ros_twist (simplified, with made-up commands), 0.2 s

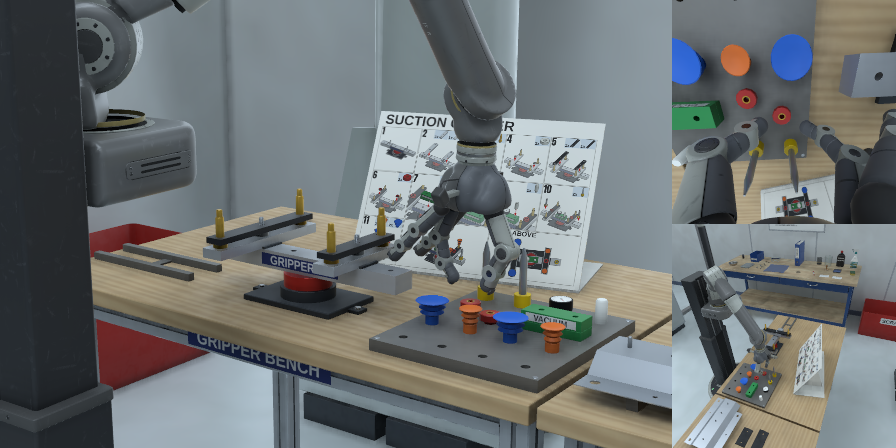R 531 -291 77, 1 3 -100, 13 99 4, 43, tips 0 -34 175, 30 125 157, 0 32 178, -30 119 162. Base. Camera -924 -1084 555, 79 57 -24, 58 -81 -1

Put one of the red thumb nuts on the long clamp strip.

twist: {linear: {x: 0.000, y: 0.000, z: -0.031}, angular: {x: 0.00, y: 0.00, z: 0.00}}
gripper: {position: 0.043}
thumb: {thumb_x: 0.000, thumb_y: 0.000, thumb_z: 0.000}
index: {index_x: 0.000, index_y: 0.000, index_z: 0.000}
middle: {middle_x: 0.000, middle_y: 0.000, middle_z: 0.000}
ring: {ring_x: 0.000, ring_y: -0.005, ring_z: 0.004}
cmd_vel: {linear: {x: 0.000, y: 0.000}, angular: {z: 0.00}}
